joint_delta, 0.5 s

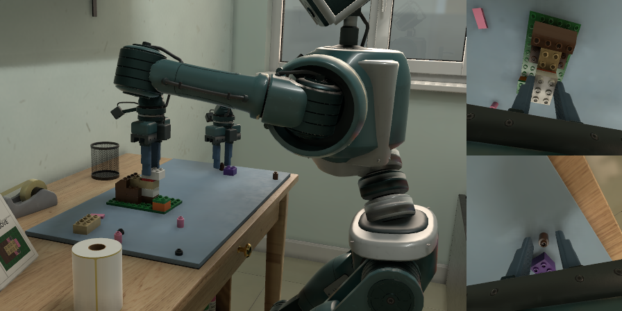R joints 87 69 -100 102 -94 78 -121, 434 -362 33, 0 0 -100, -42 -91 0, 36. L joints 100 16 -104 87 -80 79 -112, 473 26 104, 1 0 -100, -2 -100 0, 31. Torso joints 300. Base. Camera -133 1160 449, 32 -92 -23, -94 -34 4

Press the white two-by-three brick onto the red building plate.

R500498500498501501499500 L492500494499494494500470 T499 B500500500
